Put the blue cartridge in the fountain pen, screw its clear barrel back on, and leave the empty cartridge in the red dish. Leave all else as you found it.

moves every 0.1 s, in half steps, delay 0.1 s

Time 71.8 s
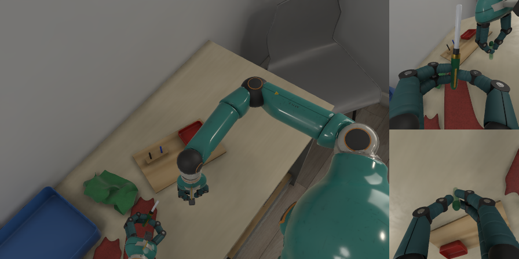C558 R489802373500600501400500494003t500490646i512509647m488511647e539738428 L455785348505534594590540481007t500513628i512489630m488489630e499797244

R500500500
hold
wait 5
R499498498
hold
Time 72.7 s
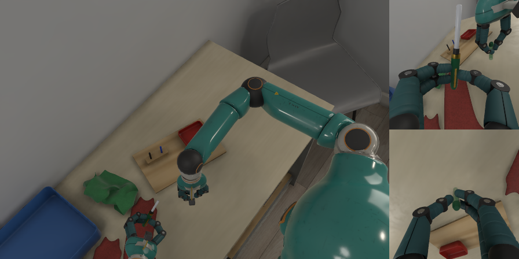C558 R489802373500600500400500494003t500490646i512509647m488511647e539738428 L455784348505534594590540481007t500513628i512489630m488489630e499797244

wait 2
R500502500i500496498
R501506502
R501510502502500499500
R500512500
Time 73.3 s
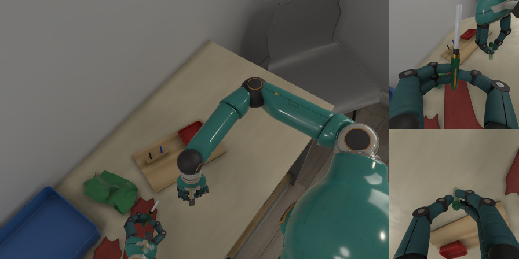C558 R489803373500600500400500494003t500490646i512509647m488511647e539738428 L455784348505534594590540481007t500513628i512489630m488489630e499797244

R500510500
R502508499t500505498i500496499m500496498
Rt500502500i500499500m500499500 Lt500488493m500511494
R500506500502500499500t500499500i500501500m500501500
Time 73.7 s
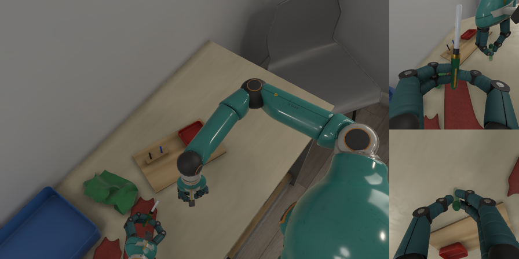C558 R489804373500600501400500494002t500490646i512509647m488510647e538739428 L455784348505534594590540481007t500513628i512489630m488489630e499797244

Rt500498500i500502500m500502500
Rt500496500i500504500m500504500
Rt500496499i500505500m500505500
Rt500490499i500511500m500511500
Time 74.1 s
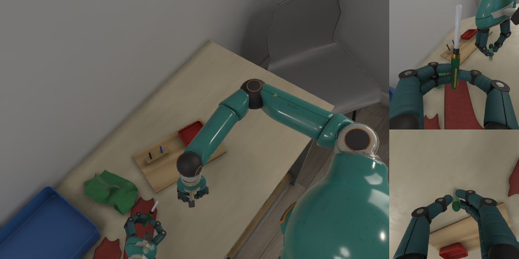C558 R489805373501600502400501494007t500488646i512511647m488512646e538739428 L455785348505534594590540481007t500513629i512489630m488489630e499797244

Rt500493499i500509500m500508500
Rt500495500i500504500m500503500
hold
hold
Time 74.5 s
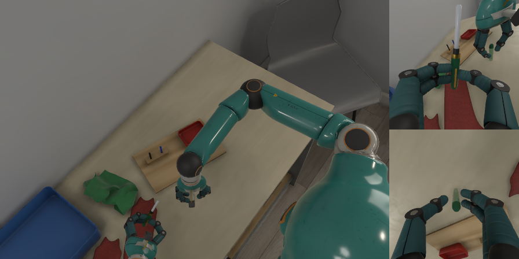C558 R489805373501600502400501494024t500480645i512520647m488521647e538739427 L455784348505534594590540481007t500513629i512489630m488489630e499797244

hold
hold
hold
R500490500
R500478500
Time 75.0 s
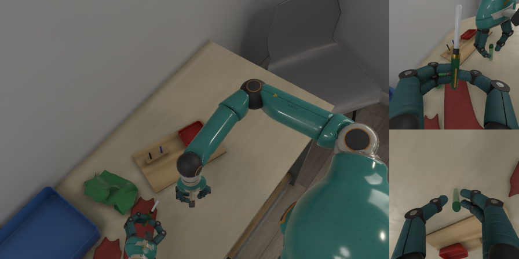C558 R489805373501600502400501494023t500479646i512520647m488520646e538739427 L455784348505534594590540481007t500513629i512489630m488489630e499797244

R500462500498502501500
R498452501497504502500
R493446500493508508500
R487450503488512514500
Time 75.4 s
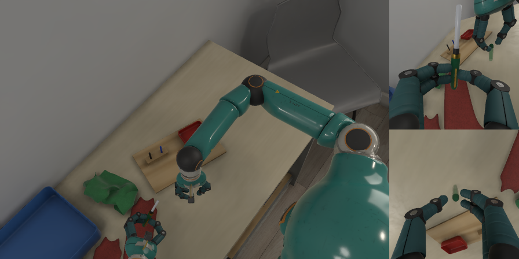C558 R489796373499600500400499496023t500479646i512519647m488520646e539736428 L455784348505534594590540481007t500513629i512489630m488489630e499797244

R480452500486516518500
R476454498483518521500t500504500i500496500m500496500
R468448492483518521500t500503499i500498500m500498500
R465440487482520519500t500503500i500497500m500497500
